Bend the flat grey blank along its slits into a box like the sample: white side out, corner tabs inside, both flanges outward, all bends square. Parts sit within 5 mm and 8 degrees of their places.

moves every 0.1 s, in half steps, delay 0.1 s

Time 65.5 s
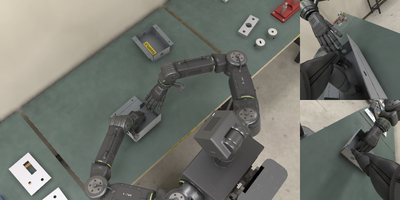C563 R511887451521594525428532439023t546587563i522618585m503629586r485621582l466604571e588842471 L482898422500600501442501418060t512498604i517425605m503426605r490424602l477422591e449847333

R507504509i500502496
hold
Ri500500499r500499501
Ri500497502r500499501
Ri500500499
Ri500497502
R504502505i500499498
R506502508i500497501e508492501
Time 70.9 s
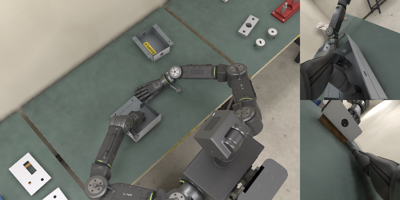C563 R492914468461592492420462454022t546587563i523618584m503626590r485621582l466604571e593859466 L482898422500600501442501418060t512499604i517426605m503427605r490424602l477422591e449847332

R486444505515480509500i500502498
R490442497502478506500i500504495m500505494
R497446487488478501500i500505494m500506493
R504454476476478498500i500507492m501504495
R511462469471478495500i501509490m501504495
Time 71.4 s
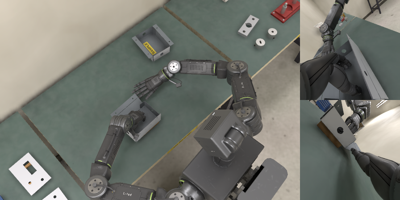C563 R491905468460591490427462443021t546587563i521614588m503628587r485621582l466604571e592856467 L482898422500600501442501418060t513499604i517426605m503427605r490424602l477422591e449847332

R517470464469478493500i502510489m501503496
R520476464478480494500i504511487m500501500e500492503
R521484466488484497500i504511487m500499502
R519490473494488499500i506509490
R514496479i507506492
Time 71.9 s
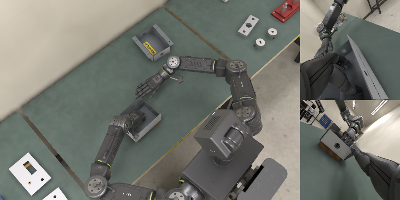C563 R495900462466589471432455441025t546587563i516620581m504630584r485621582l466604571e592855468 L482898422500600501442501418060t513499604i517426605m503427605r490424602l477422591e449847332

R508498484i509504494m500499501
hold
Ri510503496
Ri510503497
Ri511502498
